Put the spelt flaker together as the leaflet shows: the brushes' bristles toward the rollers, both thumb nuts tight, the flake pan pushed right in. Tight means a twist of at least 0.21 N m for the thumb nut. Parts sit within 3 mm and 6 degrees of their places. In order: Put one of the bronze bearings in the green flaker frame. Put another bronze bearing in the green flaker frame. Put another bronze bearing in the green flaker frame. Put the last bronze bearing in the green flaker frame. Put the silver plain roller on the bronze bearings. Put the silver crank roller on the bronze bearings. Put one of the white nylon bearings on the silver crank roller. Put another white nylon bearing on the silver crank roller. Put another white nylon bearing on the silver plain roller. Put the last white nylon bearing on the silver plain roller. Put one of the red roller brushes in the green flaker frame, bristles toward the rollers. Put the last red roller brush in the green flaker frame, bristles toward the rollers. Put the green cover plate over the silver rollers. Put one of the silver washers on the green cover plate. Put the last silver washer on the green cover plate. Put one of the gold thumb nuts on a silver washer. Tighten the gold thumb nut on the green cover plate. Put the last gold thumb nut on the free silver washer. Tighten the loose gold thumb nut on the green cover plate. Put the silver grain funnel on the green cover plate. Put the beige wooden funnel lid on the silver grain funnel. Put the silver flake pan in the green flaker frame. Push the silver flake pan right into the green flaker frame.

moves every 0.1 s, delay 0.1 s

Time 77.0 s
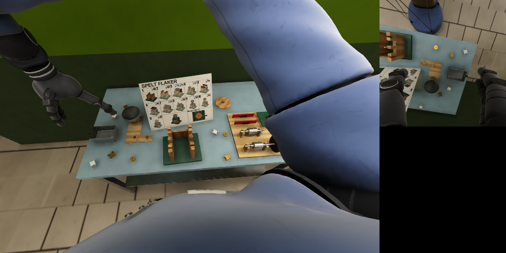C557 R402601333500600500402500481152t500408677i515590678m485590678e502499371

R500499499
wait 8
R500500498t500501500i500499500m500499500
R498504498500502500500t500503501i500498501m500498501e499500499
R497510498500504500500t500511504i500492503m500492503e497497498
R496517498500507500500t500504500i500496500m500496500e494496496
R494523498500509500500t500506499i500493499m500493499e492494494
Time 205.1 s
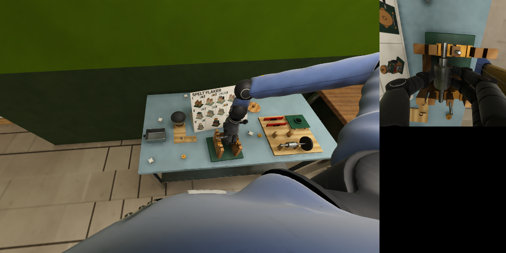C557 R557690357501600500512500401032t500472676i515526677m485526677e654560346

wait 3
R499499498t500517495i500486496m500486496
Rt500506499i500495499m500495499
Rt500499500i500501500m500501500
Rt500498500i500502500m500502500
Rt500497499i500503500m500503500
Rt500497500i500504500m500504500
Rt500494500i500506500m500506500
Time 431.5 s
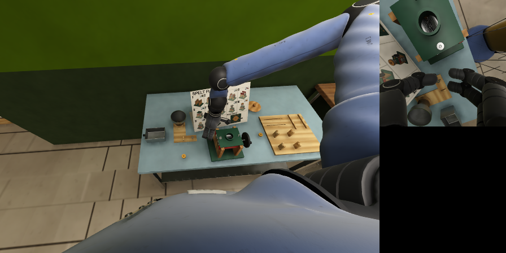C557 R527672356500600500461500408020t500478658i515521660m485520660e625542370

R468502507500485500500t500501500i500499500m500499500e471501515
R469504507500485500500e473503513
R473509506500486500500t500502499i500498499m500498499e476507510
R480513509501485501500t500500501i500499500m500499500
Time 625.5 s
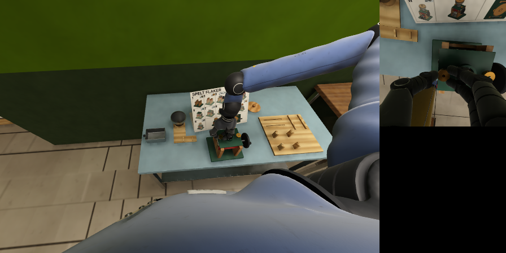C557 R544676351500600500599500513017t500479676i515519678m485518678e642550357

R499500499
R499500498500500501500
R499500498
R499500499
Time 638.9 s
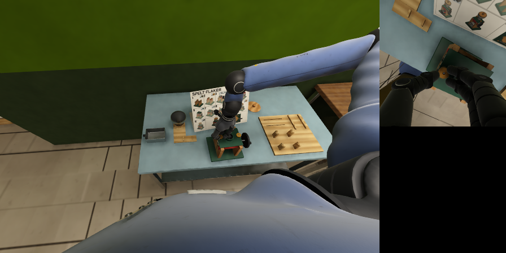C557 R544674350500600499580500559014t500481676i515518678m485517677e644552356

R499500498500469500500t500508497i500494497m500494498e504500497
R499500498500479500500t500498501i500501500m500501501e505501497
R499499498500489500500t500494502i500501501e505500497
Rt500493503m500503502
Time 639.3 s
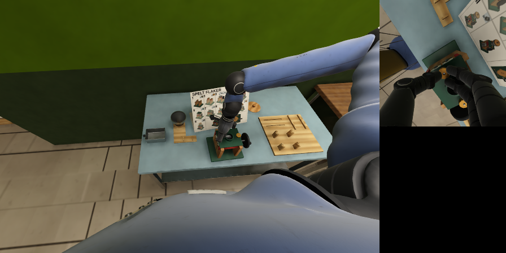C557 R544674350500600500544500590007t500487674i515517677m485515677e644551356

Rt500495502m500502501
Rt500499500
hold
R499500499
R499500499500501500500t500501500
R499499499500508500500
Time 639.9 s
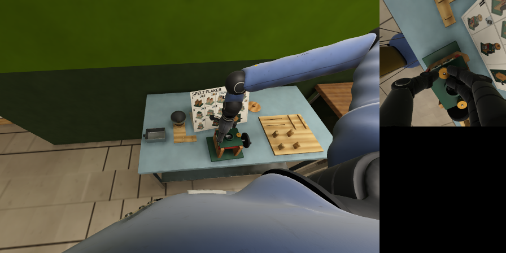C557 R544674350500600500541500591015t500480677i515518678m485518678e644551356

R499499499500516500500
R499500499500524500500
R499500499500530500500i500501501
R499499499500533500500
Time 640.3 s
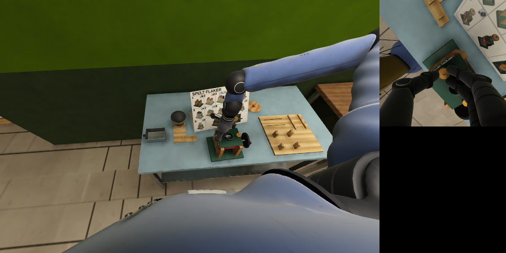C557 R544674350500600500560500580014t500481677i515517678m485518678e644552356

R499500499500534499500
R498500499500533499500
R498500499500532500500
R499500499500533500500
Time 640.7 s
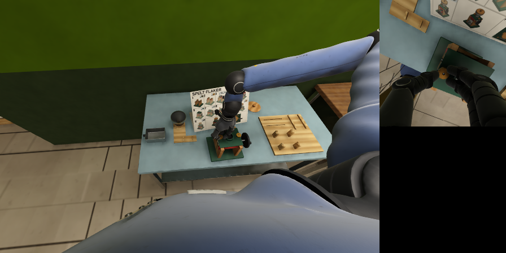C557 R544675350500600499591500542015t500481677i515518679m485518678e644554356

R499499499500533500500
R499500499500533500500i500499500
R499500499500533499500i500499499
R499500500500533499500
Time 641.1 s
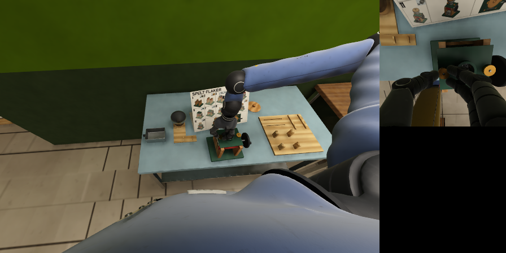C557 R544675351500600499600500494015t500480677i515518679m485518678e645555355

R499500500500532499500
R500500499501532500500
R500500499501533500500t500502499
R500500499500533500500
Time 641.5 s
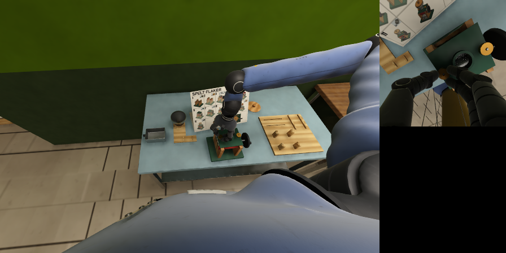C557 R544675351500600499585500447016t500480677i515518678m485518678e645557354

R500500499500533499500m500499500
R500500499500532499500m500499499
R499500499500532500500
R500500499500533500500t500503499
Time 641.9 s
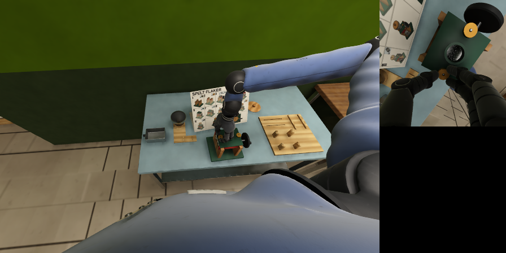C557 R544675351500600499550499413016t500480677i515518678m485518678e646558354

R500500498500533499500
R500500498500533499500
R500500498500533500500t500502500
R500500498500532500500t500504499i500498499m500497499
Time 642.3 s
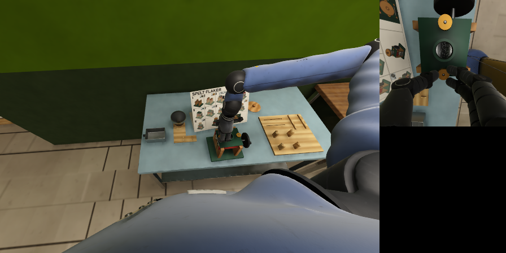C557 R544675351500600499502499400015t500480676i515518678m485518678e646560353

R500500498500532500500t500505498i500497499
R500500498500533499500
R500500498500533499500
R500500498500533500500t500504499
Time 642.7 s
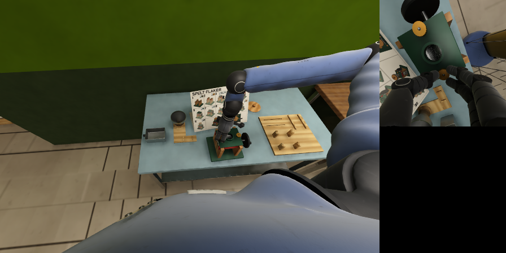C557 R545675351500600499455500411014t500481676i515517677m485518678e647561352

R500500498500533500500
R500500498500532500500
R500500498500533499500
R500500498500533499500
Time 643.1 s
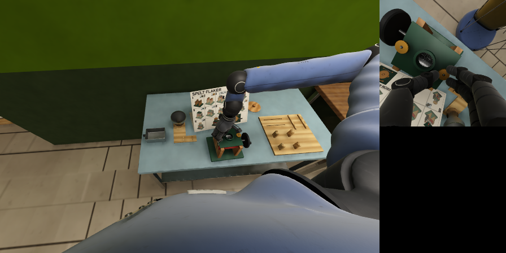C557 R545675351500600499418499443014t500481676i515517677m485518678e648563351

R499500498500533500500
R499500498500532500500
R499500498500532500500
R499500498500533499500
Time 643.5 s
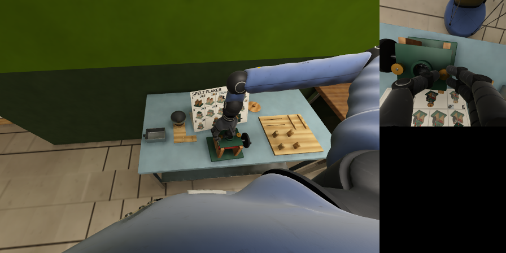C557 R545675351500600499401500489014t500481676i515517677m485519678e648564351

R499500498500533499500
R499501498500533500500m500495499
R499500498501533500500
R499500498501532499500
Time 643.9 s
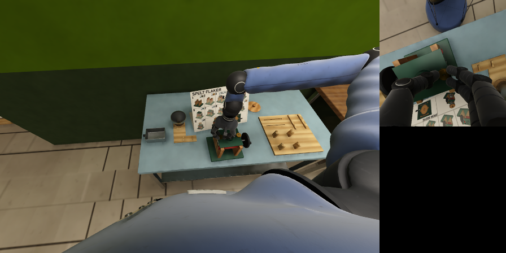C557 R545675351500600499407500538014t500482676i515517677m485519678e648566350

R499500498500532499500
R499500498500533500500
R499501498500533500500
R499500498500532500500
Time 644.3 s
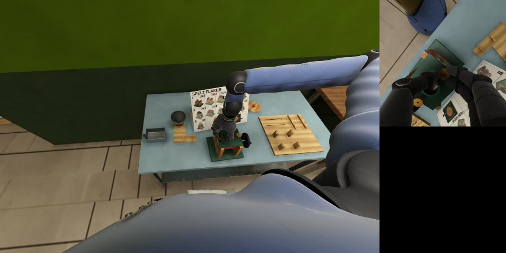C557 R545675350500600500436500577014t500482676i515517677m485519678e648567350

R499500498500528500500
R499500498500522500500
R499500498500513499500
hold
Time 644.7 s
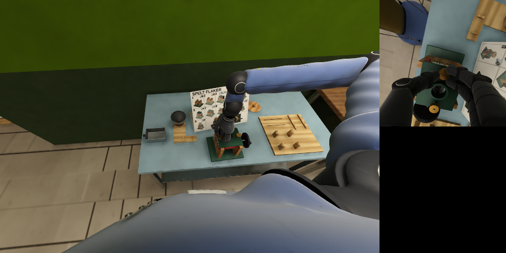C557 R545675350500600499473500596014t500482676i515517677m485518678e649568350

hold
R500499498e504493498
R500498498500498500500t500501500i500499500m500498500e503488499
R500497498500492500500t500499500i500501500m500501500e502485501
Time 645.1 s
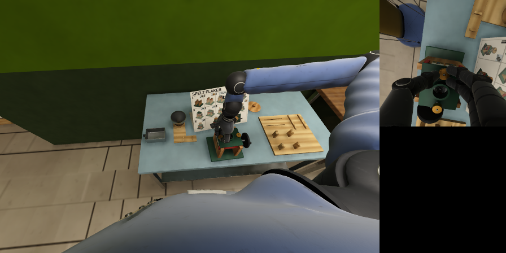C557 R545675350500600499477501597013t500482676i515517678m485518678e648567351

R500496498500484500500t500498500m500502500e500481503
R499497499500475500500e501481503
R499497500500468500500e502488500
R500498499500462500500t500499500i500501500e504496497
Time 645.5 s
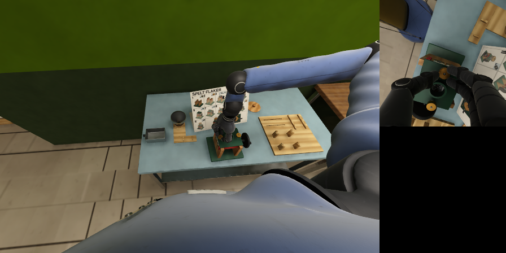C557 R545675350500600500456500590016t500481676i515518678m485520678e647560353

R500499499500457500500e505498496
R500499500500454500500t500499500e504499496
R500498500500452500500e503498497
R499500499500452500500e504499497
